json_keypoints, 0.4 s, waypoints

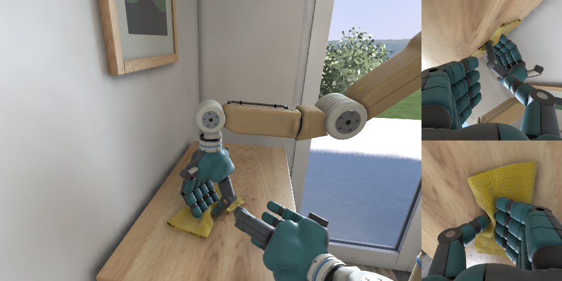R 624 -103 983, -2 2 -100, 91 -42 -3, 14, tips 0 -21 180, 43 19 183, 14 19 183, -14 19 183, -43 19 183. L 498 22 1052, 57 -79 -21, 74 39 56, 49, tips 0 39 180, 43 -36 184, 14 -36 184, -14 -36 184, -43 -36 184. Camera 506 472 1423, 19 -91 -38, -98 -20 0
{"right": {"points": [626.3, -104.9, 1103.3, 608.6, -95.5, 983.8, 639.5, -109.8, 982.9], "thumb": [0.0, -20.9, 180.0], "index": [42.7, 18.9, 183.3], "middle": [14.2, 18.9, 183.3], "ring": [-14.2, 18.9, 183.3], "little": [-42.7, 18.9, 183.3]}, "left": {"points": [429.3, 116.7, 1077.2, 523.6, 34.9, 1071.6, 472.6, 8.2, 1032.9], "thumb": [0.0, 39.1, 180.5], "index": [42.7, -36.0, 183.8], "middle": [14.2, -36.0, 183.8], "ring": [-14.2, -36.0, 183.8], "little": [-42.7, -36.0, 183.8]}}

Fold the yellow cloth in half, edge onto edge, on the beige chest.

{"right": {"points": [622.2, -103.3, 1103.4, 593.6, -88.6, 985.0, 640.2, -110.4, 982.2], "thumb": [0.0, -27.2, 180.7], "index": [42.7, 27.0, 183.7], "middle": [14.2, 29.0, 183.7], "ring": [-14.2, 29.0, 183.7], "little": [-42.7, 29.0, 183.7]}, "left": {"points": [428.8, 116.7, 1077.5, 523.1, 35.0, 1072.0, 471.9, 8.2, 1033.1], "thumb": [0.0, 39.8, 180.5], "index": [42.7, -36.2, 183.7], "middle": [14.2, -36.2, 183.7], "ring": [-14.2, -36.2, 183.7], "little": [-42.7, -36.2, 183.7]}}
